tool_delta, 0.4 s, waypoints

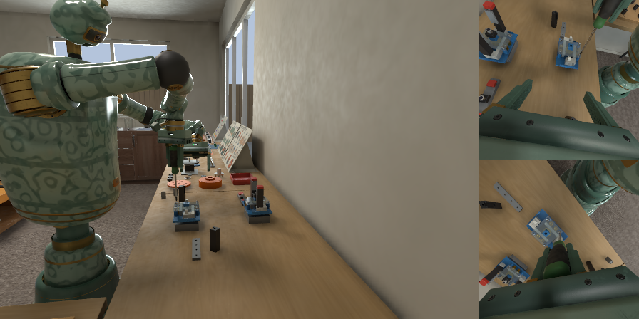R -227 219 1004, -1 100 -5, -94 1 34, 29. L -184 277 1187, 8 71 -70, -99 0 -11, 100. Base. Camera 1216, 0 20 98, 100 -1 0

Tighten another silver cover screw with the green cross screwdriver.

R501501499505499390471 L500500500 B500500500
